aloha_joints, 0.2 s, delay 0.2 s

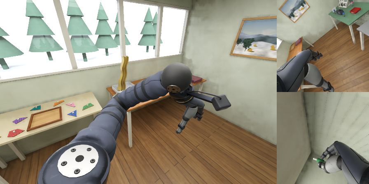R joints 102 12 -10 86 -17 -82 109, 559 -318 1128, 91 16 39, 17 -99 0, 0, tips 15 37 124, 16 60 125, 6 45 66, -10 42 59, -22 41 53. L joints 73 51 -36 133 71 -115 62, 432 218 589, 0 0 -100, -100 0 0, 96, tips 15 12 123, 21 -106 124, 4 -106 125, -13 -107 122, -28 -104 102. Torso joints 943. Base. Head 55 28. Camera 104 75 883, 50 72 -47, 82 -57 0
[1.271, 0.898, -0.630, 2.322, 1.233, -2.002, 1.082, 1.00, 0.015, 0.012, 0.123, 0.021, -0.106, 0.124, 0.004, -0.106, 0.125, -0.013, -0.107, 0.122, -0.028, -0.104, 0.102, 1.787, 0.210, -0.181, 1.501, -0.299, -1.426, 1.907, 0.00, 0.015, 0.037, 0.124, 0.016, 0.060, 0.125, 0.006, 0.045, 0.066, -0.010, 0.042, 0.059, -0.022, 0.041, 0.053, 0.943, 0.000, 0.000, 0.000, 0.961, 0.491]

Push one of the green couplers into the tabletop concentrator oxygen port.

[1.273, 0.899, -0.627, 2.328, 1.238, -2.005, 1.087, 1.00, 0.015, 0.012, 0.123, 0.021, -0.106, 0.124, 0.004, -0.106, 0.125, -0.013, -0.107, 0.122, -0.028, -0.104, 0.102, 1.789, 0.211, -0.180, 1.506, -0.298, -1.431, 1.905, 0.00, 0.016, 0.041, 0.123, 0.016, 0.055, 0.124, 0.006, 0.045, 0.066, -0.010, 0.042, 0.060, -0.021, 0.041, 0.053, 0.943, 0.099, 0.000, -0.001, 0.960, 0.491]
